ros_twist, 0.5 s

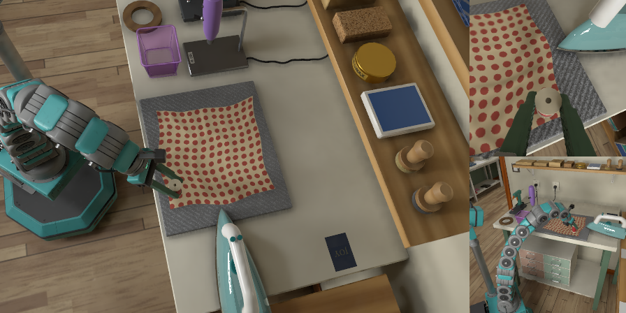R 619 42 972, 58 20 -79, 33 -94 0, 30. Camera 823 -215 1976, -11 37 -92, 86 51 10

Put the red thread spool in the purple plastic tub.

twist: {linear: {x: -0.151, y: 0.108, z: 0.082}, angular: {x: 0.02, y: -0.02, z: 0.28}}
gripper: {position: 0.020}
